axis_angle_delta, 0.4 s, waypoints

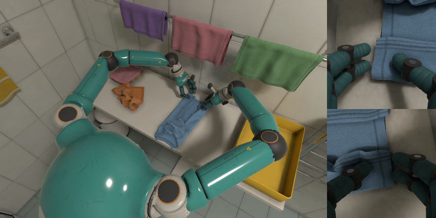R 616 -97 888, 10 50 -86, 99 -7 7, 26, tips 0 -22 146, 12 21 147, -12 21 147. L 624 7 889, 12 -49 -87, -99 -4 -11, 25, tips 0 22 145, 12 -21 147, -12 -21 147. Base. Camera -22 -296 1667, 48 37 -79, 59 -81 -2

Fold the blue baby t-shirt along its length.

right position: 0.0 0.1 -0.9; rotation: 0.11 0.84 0.52 2.1; gripper: 2.6; thumb: 0.0 -0.1 -0.1; index: 0.0 0.0 -0.1; middle: 0.0 -0.1 0.0
left position: 0.0 0.0 -0.9; rotation: -0.07 0.82 -0.57 2.6; gripper: 2.5; thumb: 0.0 0.0 0.0; index: 0.0 0.0 0.0; middle: 0.0 0.0 0.0
